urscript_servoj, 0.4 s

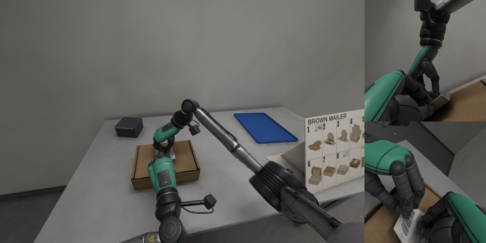R joints 58 19 -40 86 75 -91 -48, 509 -16 898, 0 0 -100, -8 100 0, 0, tips 14 46 122, 22 50 125, 3 49 124, -12 51 122, -28 88 110. L joints 39 22 -80 120 -54 -93 86, 455 -19 908, 79 0 -61, -61 -17 -78, 0, tips 16 -42 125, 21 -53 125, 4 -53 125, -12 -51 121, -28 -50 109. Torso joints 225. Base. Head -10 26. Camera 156 -16 1293, 81 -16 -56, -17 -98 3
servoj([1.0173, 0.3328, -0.6920, 1.5040, 1.3146, -1.5877, -0.8454]) # right
rq_move(255) # right
set_thumb([0.014, 0.046, 0.122]) # right
set_index([0.022, 0.050, 0.125]) # right
set_middle([0.003, 0.049, 0.124]) # right
set_ring([-0.012, 0.051, 0.122]) # right
set_little([-0.028, 0.088, 0.110]) # right
servoj([0.6827, 0.3833, -1.3898, 2.0968, -0.9475, -1.6148, 1.5011]) # left
rq_move(255) # left
set_thumb([0.016, -0.042, 0.125]) # left
set_index([0.021, -0.053, 0.125]) # left
set_middle([0.004, -0.053, 0.125]) # left
set_ring([-0.012, -0.051, 0.121]) # left
set_little([-0.028, -0.050, 0.109]) # left
set_torso([0.225])
set_base([0.000, 0.000, 0.0000])
set_head([-0.1763, 0.4534])

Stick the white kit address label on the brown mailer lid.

servoj([1.0072, 0.3356, -0.6950, 1.5044, 1.3094, -1.5792, -0.8528]) # right
set_thumb([0.019, 0.069, 0.110]) # right
set_index([0.019, 0.035, 0.118]) # right
set_middle([0.004, 0.043, 0.121]) # right
set_little([-0.027, 0.089, 0.110]) # right
servoj([0.6834, 0.3841, -1.3881, 2.0980, -0.9469, -1.6144, 1.5023]) # left
rq_move(254) # left
set_thumb([0.016, -0.057, 0.119]) # left
set_index([0.020, -0.045, 0.122]) # left
set_middle([0.005, -0.048, 0.123]) # left
set_ring([-0.012, -0.049, 0.120]) # left
set_base([0.000, 0.000, 0.0005])
set_head([-0.1753, 0.4533])
